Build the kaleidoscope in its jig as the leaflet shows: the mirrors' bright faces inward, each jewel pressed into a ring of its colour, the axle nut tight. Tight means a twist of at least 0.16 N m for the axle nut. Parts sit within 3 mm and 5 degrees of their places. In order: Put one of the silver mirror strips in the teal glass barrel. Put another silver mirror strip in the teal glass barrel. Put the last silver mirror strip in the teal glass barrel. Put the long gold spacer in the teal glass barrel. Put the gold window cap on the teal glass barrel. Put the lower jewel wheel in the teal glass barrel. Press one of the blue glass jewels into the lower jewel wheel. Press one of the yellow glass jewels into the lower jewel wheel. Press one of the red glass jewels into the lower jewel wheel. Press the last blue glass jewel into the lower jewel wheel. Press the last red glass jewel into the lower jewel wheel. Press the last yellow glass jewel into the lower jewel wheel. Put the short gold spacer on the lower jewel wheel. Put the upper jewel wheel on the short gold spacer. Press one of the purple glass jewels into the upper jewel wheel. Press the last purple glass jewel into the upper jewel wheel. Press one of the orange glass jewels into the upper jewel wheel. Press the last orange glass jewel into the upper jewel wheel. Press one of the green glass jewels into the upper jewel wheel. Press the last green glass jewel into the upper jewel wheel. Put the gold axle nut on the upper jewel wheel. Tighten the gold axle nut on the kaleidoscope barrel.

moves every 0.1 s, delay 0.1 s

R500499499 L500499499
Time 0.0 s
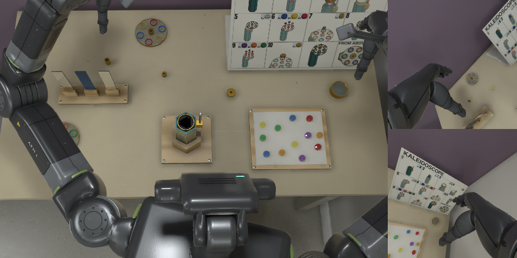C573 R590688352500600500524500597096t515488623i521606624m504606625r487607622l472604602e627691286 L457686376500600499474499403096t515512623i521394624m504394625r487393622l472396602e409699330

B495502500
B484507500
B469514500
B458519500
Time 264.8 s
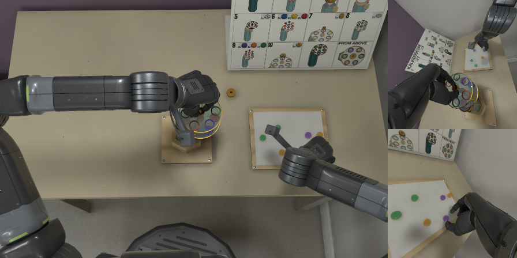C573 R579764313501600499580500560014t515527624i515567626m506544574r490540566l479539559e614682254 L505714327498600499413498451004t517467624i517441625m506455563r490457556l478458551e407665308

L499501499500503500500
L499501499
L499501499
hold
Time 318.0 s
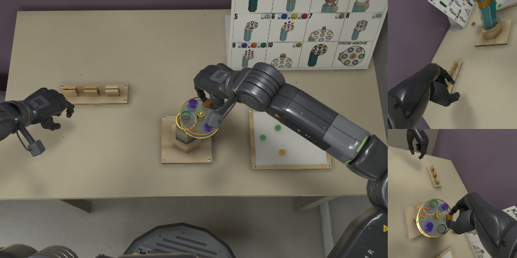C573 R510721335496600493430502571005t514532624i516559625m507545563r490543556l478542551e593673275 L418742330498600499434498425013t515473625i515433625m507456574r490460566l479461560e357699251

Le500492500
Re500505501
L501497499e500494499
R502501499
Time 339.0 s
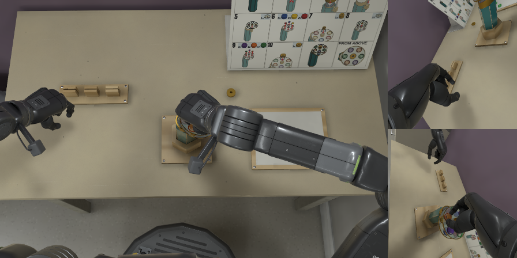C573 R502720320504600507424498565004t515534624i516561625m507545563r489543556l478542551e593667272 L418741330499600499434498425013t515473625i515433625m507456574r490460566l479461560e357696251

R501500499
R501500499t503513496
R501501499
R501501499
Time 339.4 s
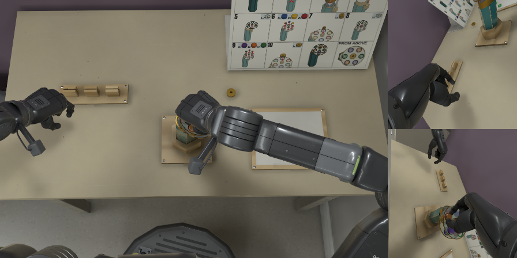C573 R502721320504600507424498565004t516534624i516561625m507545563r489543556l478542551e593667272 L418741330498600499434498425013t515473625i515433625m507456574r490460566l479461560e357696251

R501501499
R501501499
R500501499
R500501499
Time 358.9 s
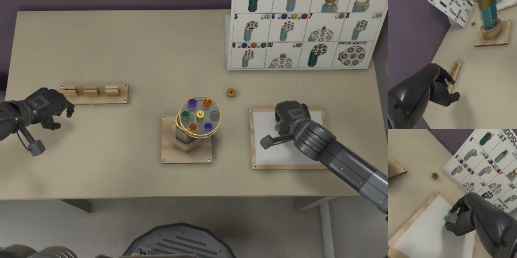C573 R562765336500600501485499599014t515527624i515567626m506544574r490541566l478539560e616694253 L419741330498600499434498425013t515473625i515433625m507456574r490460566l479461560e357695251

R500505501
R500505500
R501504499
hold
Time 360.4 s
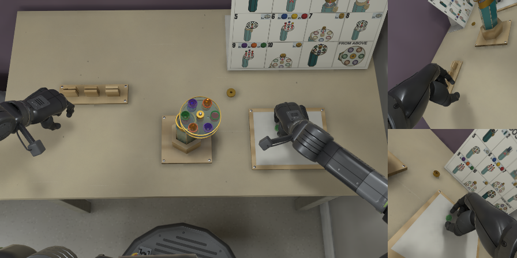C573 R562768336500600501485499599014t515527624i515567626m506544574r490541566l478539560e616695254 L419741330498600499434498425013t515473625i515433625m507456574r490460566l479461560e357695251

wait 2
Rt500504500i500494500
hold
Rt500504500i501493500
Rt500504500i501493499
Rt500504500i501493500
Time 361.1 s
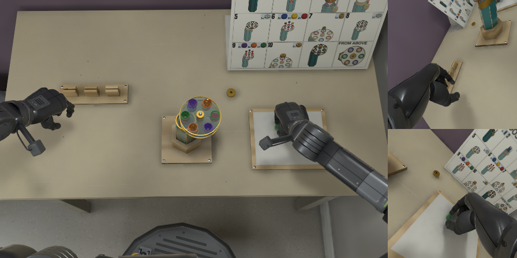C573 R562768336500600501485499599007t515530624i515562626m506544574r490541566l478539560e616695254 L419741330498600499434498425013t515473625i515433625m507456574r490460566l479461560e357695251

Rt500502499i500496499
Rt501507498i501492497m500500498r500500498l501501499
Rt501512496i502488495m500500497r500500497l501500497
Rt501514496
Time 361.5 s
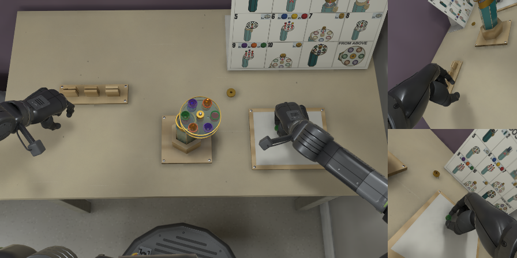C573 R562768336500600501485499599006t515530624i516559625m506544573r490541565l479539559e616695254 L419741330498600499434498425013t515473625i515433625m507456574r490460566l479461560e357695251

Rt502514496i502488496m500500497r500500497l501500497
Rm500500497r500500497l501500497
Rm500500497
Rm500500497r500500497l500500498
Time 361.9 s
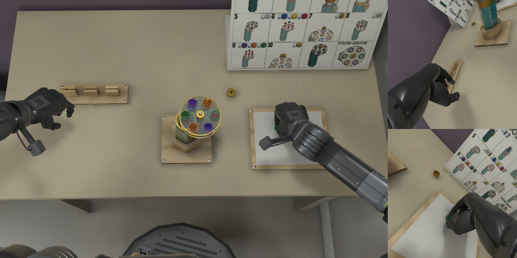C573 R562768336500600501485499599005t515531624i516558625m506544570r490541561l480539555e616695254 L419741330498600499434498425013t515473625i515433625m507456574r490460566l479461560e357695251

hold
Rm500500497r500501497l500501498
hold
Rm500500497r500501498
Rm500500497r499501498l500501499
hold
R500500499
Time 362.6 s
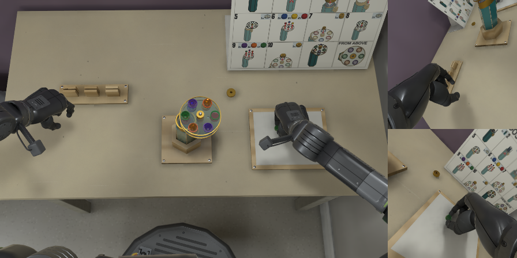C573 R562768336500600501485499599005t515531624i516558625m506544565r490542557l479540552e616695254 L419741330498600499434498425013t515473625i515433625m507456574r490460566l479461560e357695251

Rm500501499r500501499l500501499
hold
hold
R501497500
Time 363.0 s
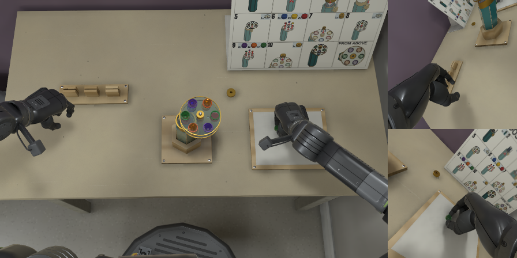C573 R562768336500600501485499599006t515531624i516558625m507545563r490543556l478542551e616695254 L419741330498600499434498425013t515473625i515433625m507456574r490460566l479461560e357695251

R501493500
R501487499
R500482499
R497475498
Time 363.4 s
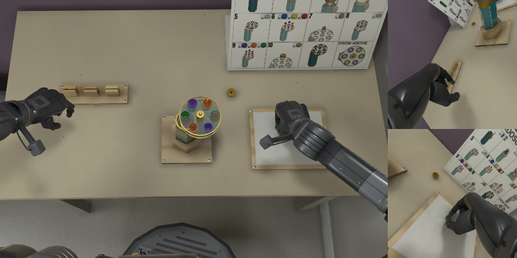C573 R562765336500600501485499599006t515531624i516558625m507545563r490543556l478542551e616694253 L419741330498600499434498425013t515473625i515433625m507456574r490460566l479461560e357695251

R494468498
R492466497500501501500
R490466496500502501500
R488467496500502501500
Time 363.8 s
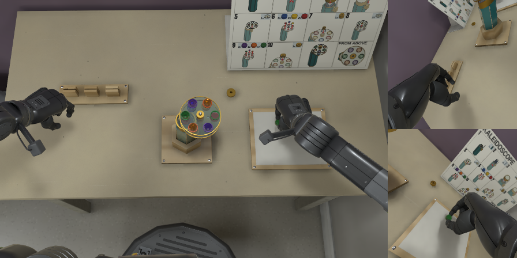C573 R558750335499600501486499599006t515531624i516558625m507545563r490543556l478542551e616688252 L419741330498600499434498425013t515473625i515433625m507456574r490460566l479461560e357695251

R486468496499502501500
R484468496499502501500
R482469496500502501500e494482506
R480471496500502501500
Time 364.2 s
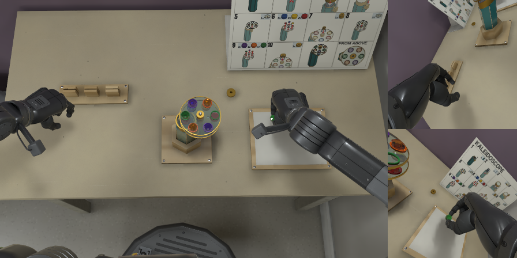C573 R553739333498600500489499599006t515531624i516558625m507545563r490543556l478542551e615683253 L419741330498600499434498425013t515473625i515433625m507456574r490460566l479461560e357695251

R479471495500502501500
R479471495500502502500
R479471495
R480471496500502501500
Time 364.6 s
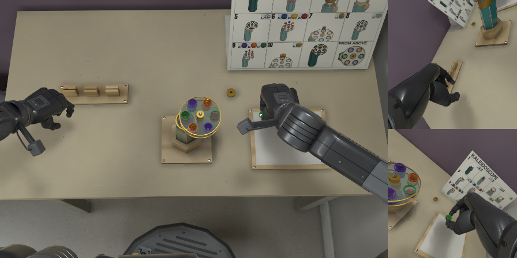C573 R544727332496600501492499600006t515531624i516558625m507545563r490543556l478542551e612677257 L418741330498600499434498425013t515473625i515433625m507456574r490460566l479461560e357696251

R480471496500502501500
R479473495499502501500
R477475495499502501500
R475483495500502502500
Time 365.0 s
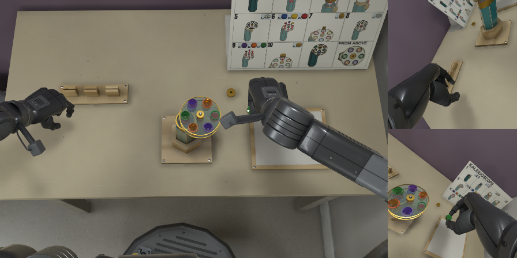C573 R534716330495600500495500600006t515531624i516558625m507545563r490543556l478542551e607670260 L418741330498600499434498425013t515473625i515433625m507456574r490460566l479461560e357696251

R472489496e483486512
R470496497500501501500
R469500497500502501500
R475506497
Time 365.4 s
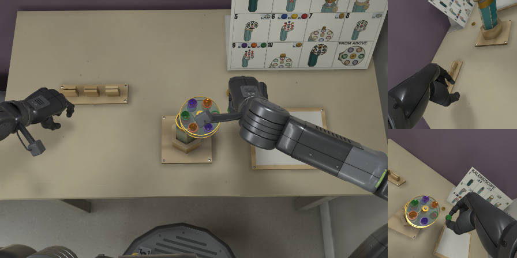C573 R522712328493600500497500600006t515531624i516558625m507545563r490543556l478542551e600665265 L419741330498600499434498425013t515473625i515433625m507456574r490460566l479461560e357696251

R484510498
R494512498
R499511498
R501507499
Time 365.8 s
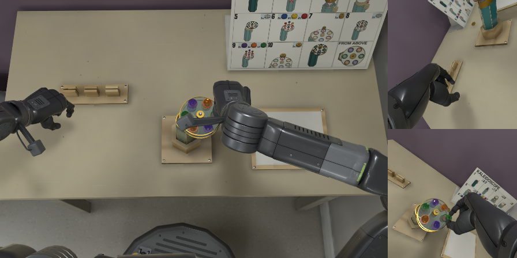C573 R516717327493600500498500600006t515531624i516558625m507545563r490543556l478542551e595665270 L419741330498600499434498425013t515473625i515433625m507456574r490460566l479461560e357696251

hold
hold
hold
R500500499
R500501500
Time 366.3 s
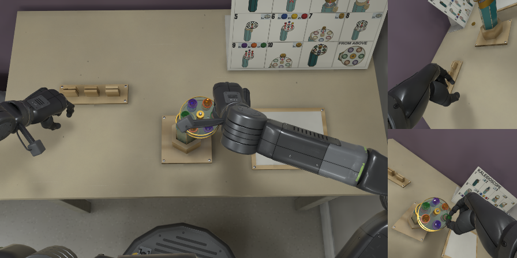C573 R516718328493600500498499600006t515531624i516558625m507545563r490543556l478542551e594666271 L418741330499600499434498425013t515473625i515433625m507456574r490460566l479461560e357696251

R499502501
R499503502
hold
R500501500
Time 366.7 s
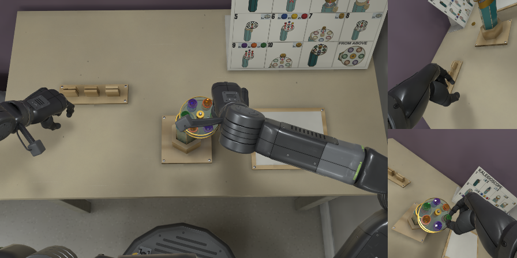C573 R515719328493600500498500600006t515531624i516558625m507545563r490543556l478542551e594666271 L418741330499600499434498425013t515473625i515433625m507456574r490460566l479461560e357696251

R501500499
R501501499
R501501499
hold
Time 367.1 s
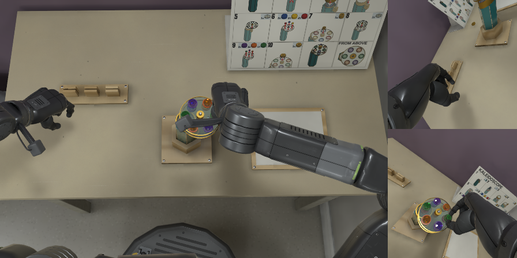C573 R515720328493600500498500600006t515531624i516558625m507545563r490543556l478542551e594667272 L418741330498600499434498425013t515473625i515433625m507456574r490460566l479461560e357696251

R501500499
R501501499
hold
R500501499
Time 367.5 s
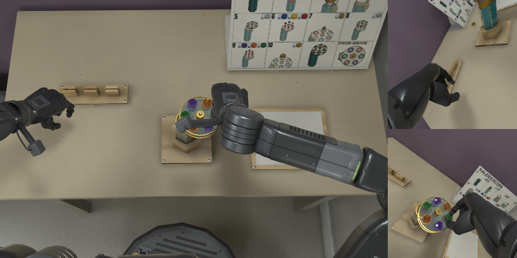C573 R515720328493600500498499600006t515531624i516558625m507545563r490543556l478542551e594667272 L418741330498600499434498425013t515473625i515433625m507456574r490460566l479461560e357696251

hold
R500501499t503514496i502489497
R501501499
R501501499
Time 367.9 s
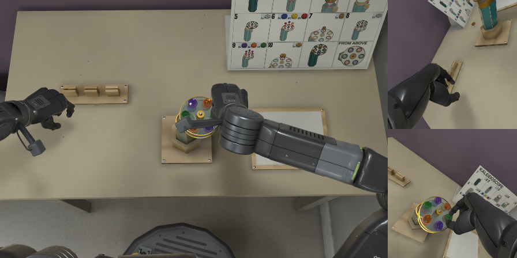C573 R515721328493600500498499600005t515532624i516559626m507545563r490543556l478542551e594667272 L419741330498600499434498425013t515473625i515433625m507456574r490460566l479461560e357696251

R500501499
R500502499
hold
R500499499
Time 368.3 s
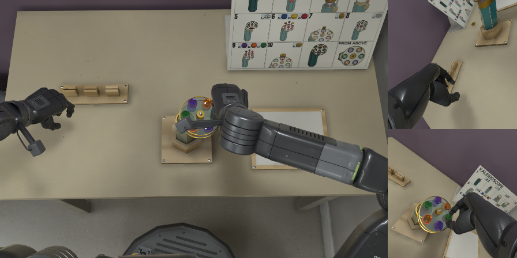C573 R515721328493600501498499600005t515532624i516559626m507545563r490543556l478542551e594668272 L419741330498600499434498425013t515473625i515433625m507456574r490460566l479461560e357696251

hold
hold
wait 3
R500499499t501506498i501493498
R500498499t499500500i500499500
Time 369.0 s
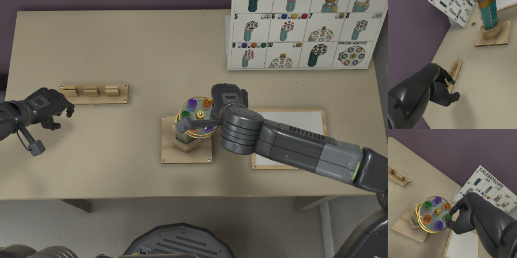C573 R515721328493600500498499600005t515532624i516559626m507545563r490543556l478542551e594667272 L419741330498600499434498425013t515473625i515433625m507456574r490460566l479461560e357696251

R500497499t500499500i500501500
R500495500t500499500i500502500
R501490499500499498500t501498500i500502500
R501485499500498496500t501497500i500503500
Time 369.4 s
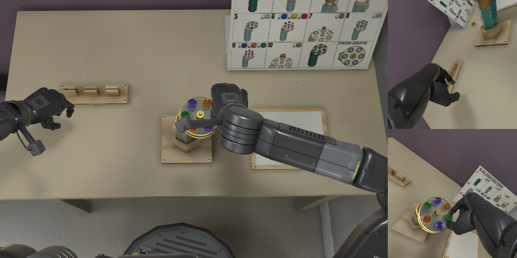C573 R515720328493600500498500600008t515530624i516561626m507545563r490543556l478542551e594667272 L418741330499600499434498425013t515473625i515433625m507456574r490460566l479461560e357696251

R500483499500497495500t500492500i499510499m500498503r500500503l500499503
R500484499500496495500t500489500i499512499m500499504r500499504
R501489499t499493500i499509499m500499507r500498507l501498506
Rt500497500m500500506l500499504
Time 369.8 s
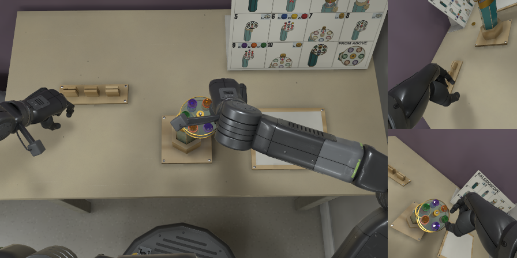C573 R515713328500600500493500600021t515522624i515571626m507544566r490542559l478541553e591663271 L418741330499600499434498425013t515473625i515433625m507456574r490460566l479461560e357696251

Rm500500506r500500504l500500503
Rm500500505r500500502l500500502
Rr500500502
L500499498
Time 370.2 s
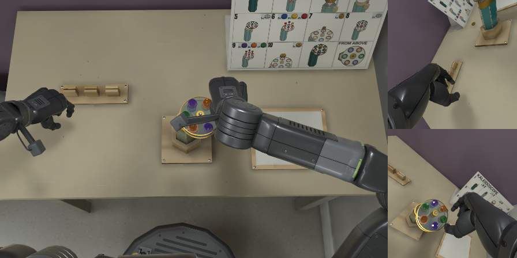C573 R515713328500600500493500600023t515520624i515574625m507544573r490541564l478540557e592663271 L419741330498600499434498425013t515473625i515433625m507456574r490460566l479461560e357696251

Rr500500502l500500501 L498499497 B502499500
L497499496 B504497500
Rl500499501 L496499496 B506496500
L496499495 B507495500
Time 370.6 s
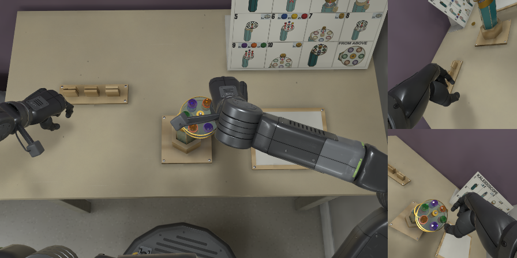C573 R516713329500600500493500600023t515520624i515574625m507544574r490541566l478540559e592663272 L418741330499600499434499425013t515473625i515433625m507456574r490460566l479461560e357696250

L493499493 B508494500
L492499492 B509494500
L491499491 B511493500
L490499490 B512492500
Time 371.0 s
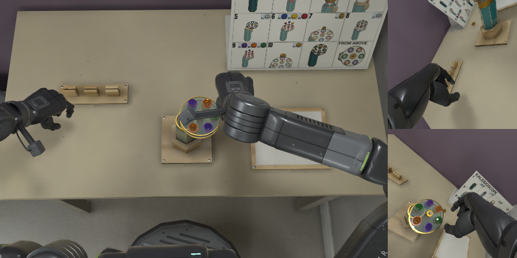C573 R519713332500600500493500600023t515520624i515574625m507544574r490541566l478539559e596663276 L418741330499600499434499425013t515473625i515433625m507456574r490460566l479461560e361697248

L489499490 B512492500
L489498490 B513491500
L488499489 B513491500
L488499489 B514491500
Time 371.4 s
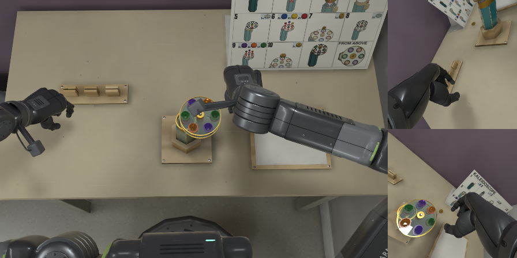C573 R524713336500600500493500600023t515520624i515574625m507544574r490541566l478539559e600663279 L418741330498600499434499425013t515473625i515433625m507456574r490460566l479461560e364698246

L489499489 B514491499
L488499489 B514490500
L489499489e502507484 B513491500
R501499499e498498501 L489499489 B513491500
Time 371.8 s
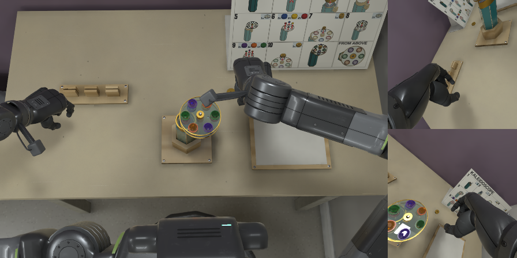C573 R529713340500600500493500600023t515520624i515574625m507544574r490541566l478539559e605663283 L418741330499600499434499425013t515473625i515433625m507456574r490460566l479461560e370699244

L489499489e502506485 B512492500
R500497500501500500500 L490498491 B511492500
L491501491 B510493500
L492497493 B510494500
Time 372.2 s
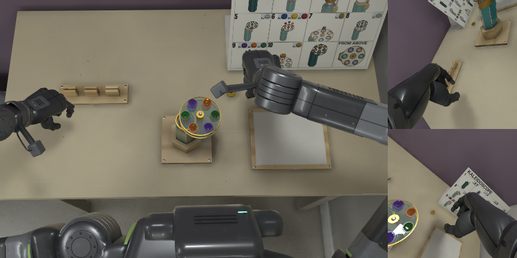C573 R534714344500600500493500600023t515520624i515574625m507544574r490541566l478539559e610663288 L418742330499600499434498425013t515473625i515433625m507456574r490460566l479461560e376702241

L493499493 B508495500
L494500494 B507495500
L496499495 B505496500
L498498497 B504498500
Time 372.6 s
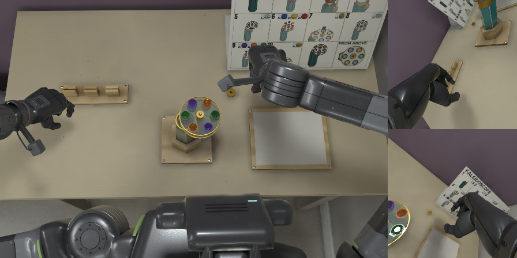C573 R537713348500600500493500600023t515520624i515574625m507544574r490541566l478539559e613663291 L418742330499600499434499425013t515473625i515433625m507456574r490460566l479461560e380702240

L499499498
hold
hold
hold
